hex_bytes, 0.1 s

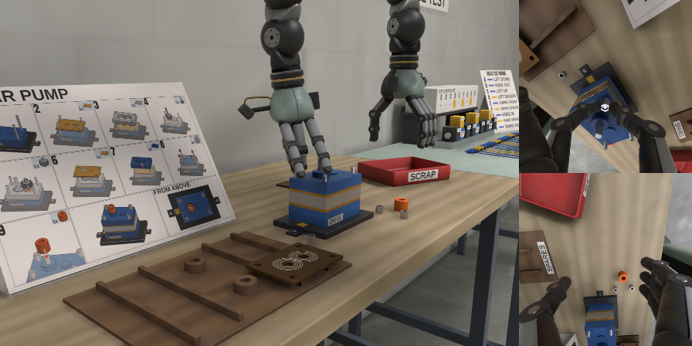R 308 144 1025, 0 100 0, 74 0 -67, 103, tips 0 -61 145, 23 59 147, 0 59 147, -23 59 147. L 70 174 851, 13 99 1, -20 2 98, 9, tips 0 14 143, 23 -104 128, 0 -13 146, -23 -104 128. Base. Camera 287, 0 21 98, 100 1 0

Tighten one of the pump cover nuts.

8008008008008008002DD8008008008008008008008008008008008007F48028097FA805AB3FFF80080C80D800800800800800800800800800800800800
